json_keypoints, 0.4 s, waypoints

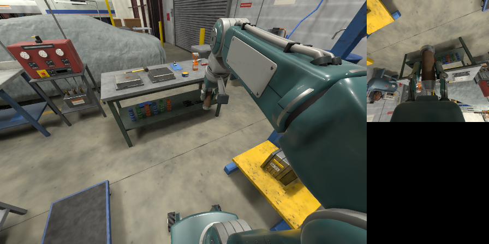R 405 -4 397, 35 0 -94, 1 100 1, 28. Base. Head -8 42. Camera 24 142 630, 74 -10 -67, -14 -99 0
{"arm": {"points": [363.2, -4.7, 509.8, 404.5, -28.4, 397.0, 404.8, 19.6, 397.3]}, "base": [0.0, 0.0, 0.000], "head": [-0.140, 0.733]}

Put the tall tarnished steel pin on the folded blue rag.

{"arm": {"points": [363.1, -4.5, 510.7, 404.6, -14.0, 398.0, 404.7, 6.0, 398.2]}, "base": [79.9, -13.1, 0.073]}
